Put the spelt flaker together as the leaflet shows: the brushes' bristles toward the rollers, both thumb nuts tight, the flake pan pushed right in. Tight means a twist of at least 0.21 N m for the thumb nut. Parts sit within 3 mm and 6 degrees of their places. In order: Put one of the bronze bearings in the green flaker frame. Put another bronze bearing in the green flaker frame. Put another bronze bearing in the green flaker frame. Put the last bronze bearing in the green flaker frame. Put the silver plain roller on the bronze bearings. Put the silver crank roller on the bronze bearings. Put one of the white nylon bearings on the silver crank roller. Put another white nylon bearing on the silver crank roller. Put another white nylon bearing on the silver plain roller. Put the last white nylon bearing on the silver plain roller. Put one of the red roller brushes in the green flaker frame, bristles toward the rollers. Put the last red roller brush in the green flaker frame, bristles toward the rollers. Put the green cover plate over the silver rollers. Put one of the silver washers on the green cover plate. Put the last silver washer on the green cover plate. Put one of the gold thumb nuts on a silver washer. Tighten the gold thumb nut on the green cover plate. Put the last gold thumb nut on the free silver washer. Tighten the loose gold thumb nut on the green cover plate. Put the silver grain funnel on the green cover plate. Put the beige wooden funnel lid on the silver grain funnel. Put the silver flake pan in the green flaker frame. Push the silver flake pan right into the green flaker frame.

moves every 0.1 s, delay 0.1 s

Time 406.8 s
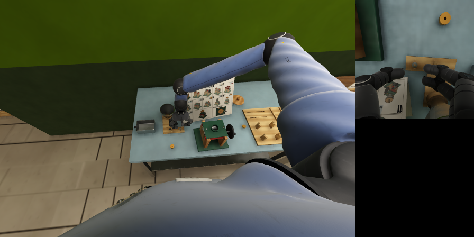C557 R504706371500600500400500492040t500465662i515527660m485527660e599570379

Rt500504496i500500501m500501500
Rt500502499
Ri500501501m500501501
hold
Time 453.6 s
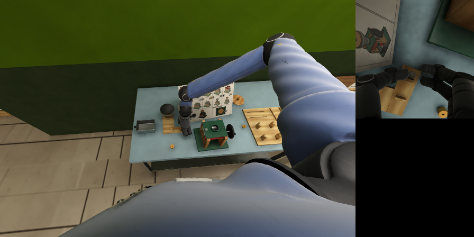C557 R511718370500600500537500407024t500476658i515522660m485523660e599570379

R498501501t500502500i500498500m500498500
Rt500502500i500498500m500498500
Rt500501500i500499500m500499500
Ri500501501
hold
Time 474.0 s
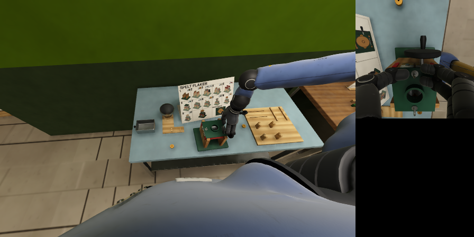C557 R574681354500600501505501400022t500477658i515521660m485521660e667547331

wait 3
R499496499t500499501i500501500m500501500
R499494499t500497501i500504500m500503500
R499491499t500497500
R499489499t500497500m500503500
R499487499t500496500i500503500m500504500
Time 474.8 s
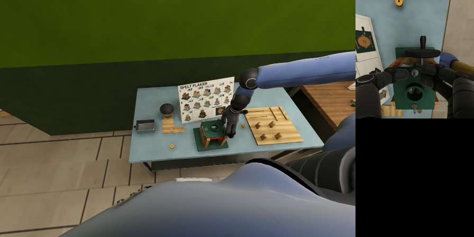C557 R574679355500600501506501400027t500475659i515524660m485524660e667546331

R499486498t500497500i500503500
R499486498t500496500i500504500m500504500
R499487499
R499490499t500497500i500503500m500503500
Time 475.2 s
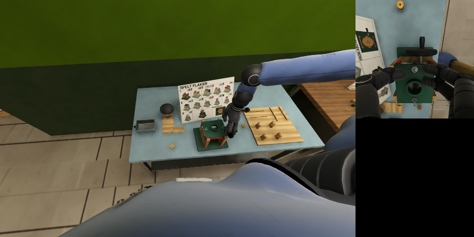C557 R574674354500600501505501400034t500471659i515527660m485527660e668544329

R499493499
R499496499
hold
hold
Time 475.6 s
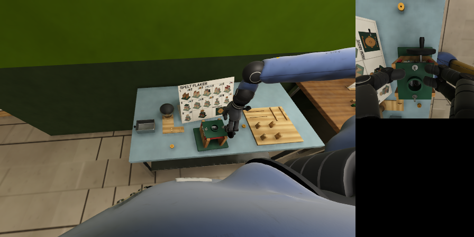C557 R574671355500600501505501400039t500468659i515530661m485530660e669543328

R504497501
R509496503500499500500
R515495505
R520494508500498500500e514499478
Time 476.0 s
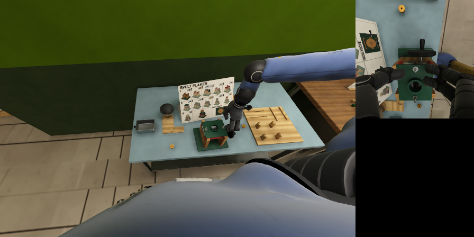C557 R576670355500600501506501400040t500468659i515530661m485530660e670543326

R526494511e516498473
R530497513500498500500e516501472
R533502514500498500500e515505473
R535506515500498500500
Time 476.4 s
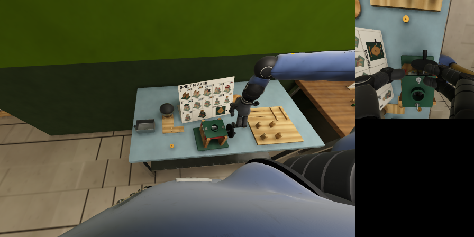C557 R587668360499600500509500400040t500468659i515530661m485530660e676542316

R535511515
R535513515500499499500
R535512516
R534512516501499499500
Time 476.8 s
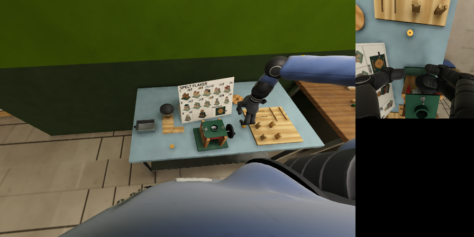C557 R602674368499600499511499401040t500468659i515530661m485530660e680546307

R532514514
R529518512501499500500
R522524507
R516530504
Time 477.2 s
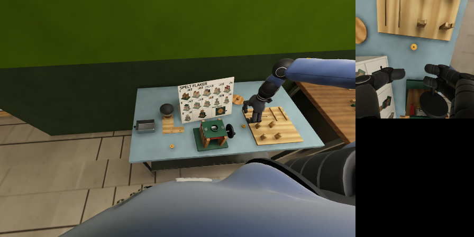C557 R616681374499600499513499401040t500468659i515530661m485530660e682548303

R512533503
R511533502
R509529502
R507524501
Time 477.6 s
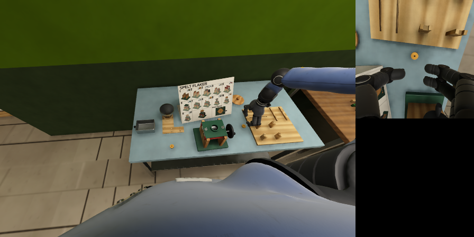C557 R623696376499600499513499401040t500468659i515530661m485530660e681550306

R506518500e498509503
R504512500e499509501
R502506500e499506501
hold
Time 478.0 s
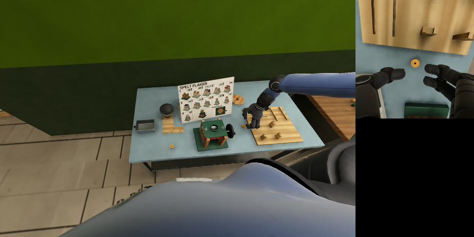C557 R626705377500600499513499401040t500468659i515530661m485530660e680553308

hold
hold
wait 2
Rt500495505i500505504m500505504
Rt500483514i500521515m500521515
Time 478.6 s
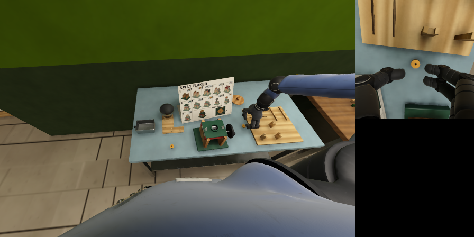C557 R626705377500600500513500401040t500468659i515530661m485530660e680554308

Rt500457520i500543519m500543519
Rt500453514i500547513m500547513
Rt500464505i500538503m500538503
Rt500478498
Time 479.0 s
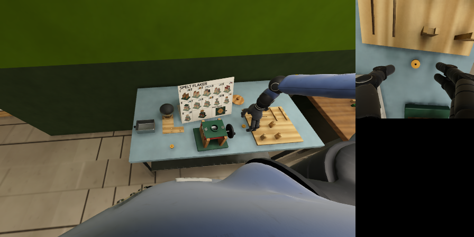C557 R626705377500600500513500401117t500430679i515569680m485569680e680554308

Ri500510498m500510498
Rt500494498
Rt500501499i500498500m500498500
R499500499t500510499i500489500m500489500
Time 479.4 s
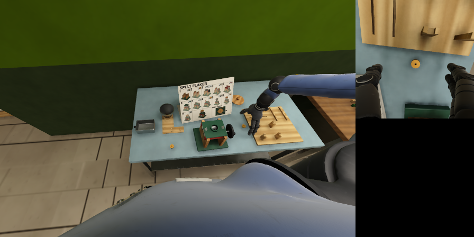C557 R626705377500600500513500401152t500409677i515590678m485590678e680554308

R499502499t500507501i500499501m500498501
R500504499500500499500t500503501i500498501m500497501
R500506499t500502500i500496500m500496500
R500507499t500509499i500490499m500490499
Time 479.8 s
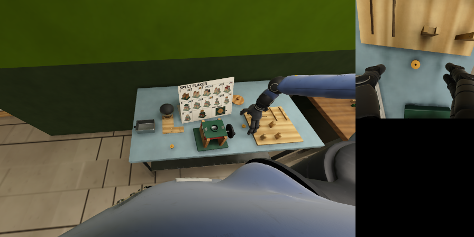C557 R626707377500600500513500401147t500416678i515586679m485585679e679554309

R500506499i500491499m500491499
R500506499t500509499i500491499m500490499
R499506498t500506500i500489500m500489500
R499506498t500505500i500489500m500488500
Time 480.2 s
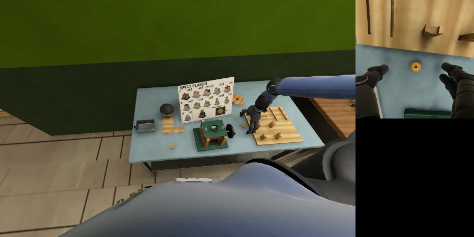C557 R626710377500600500513500401126t500425677i515574678m485573678e678556311

R499505499t500506500i500488500m500488500
R499505499t500507500i500489500m500488500
R499505499t500507500i500488500m500488500
R499503499t500508500i500488500m500488500
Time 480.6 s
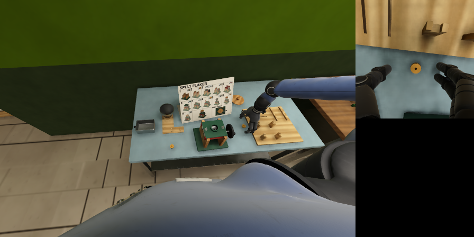C557 R626713377500600500513500401104t500433677i515560678m485559678e678557312

R499502499t500508500i500488500m500488500
Rt500509500i500488500m500488500
Rt500509500i500488500m500488500
Rt500509500i500488500m500488500
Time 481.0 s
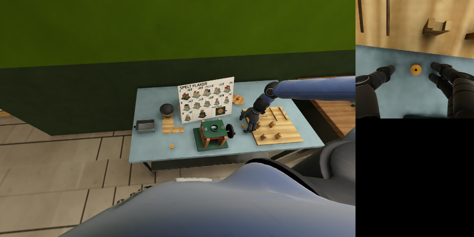C557 R626715377500600500513500401081t500442677i515546678m485545678e677557313

Rt500511500i500488500m500488500
Rt500512500i500494500m500495500
Rt500512500i500494500m500495500
Rt500512500i500496500
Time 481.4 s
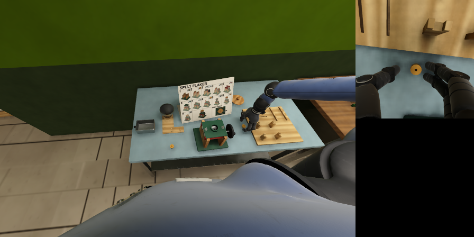C557 R626715377500600500513500401055t500455677i515533678m485532678e677557313

Rt500504500i500499500m500499500
Rt500503499i500496499m500496499
Rt500505500i500499500m500499500
R500500499t500504500i500498500m500498500
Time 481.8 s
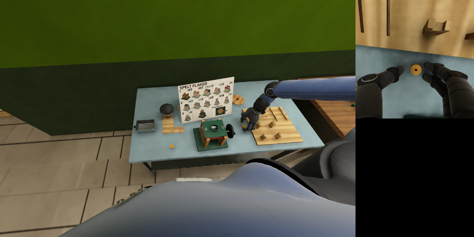C557 R626715377500600500513500401044t500464677i515530678m485530678e677557313

R500501499t500506499i500497499m500497499
R500501499t500501500i500499500m500499500
R499501499t500502500i500501500m500501500
hold
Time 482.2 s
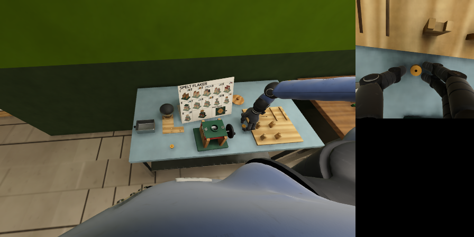C557 R627716377500600500513500401035t500469676i515527677m485527677e677558313

R499500499
hold
hold
hold
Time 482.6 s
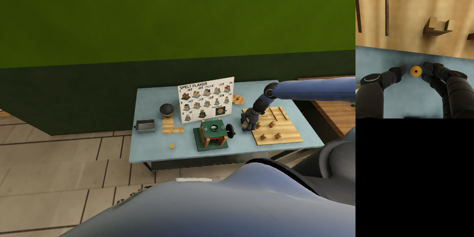C557 R626717377500600500513500401036t500470677i515529678m485528678e677558313

Rt500505500i500496500m500496500
hold
Rt500505500i500495500
Rt500505500i500496500m500496500
Rt500505500i500496500m500496500
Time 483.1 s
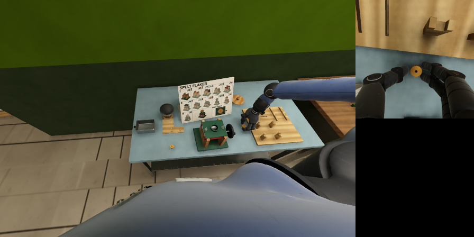C557 R626717377500600500513500401027t500475677i515525678m485525678e677558313

Rt500505500i500496500m500496500
Rt500505500i500496500m500496500
Rt500500501i500496500m500496500
Rt500502499i500499500m500499500
Rt500505498i500497499m500497499
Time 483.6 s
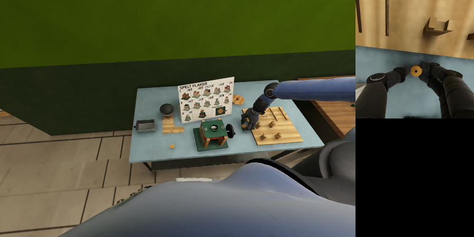C557 R627717377500600500513500401019t500479677i515521678m485521678e677558313

Rt500509496i500495498m500495498
Ri500494498m500494498
Rt500509497i500493498m500493498
hold
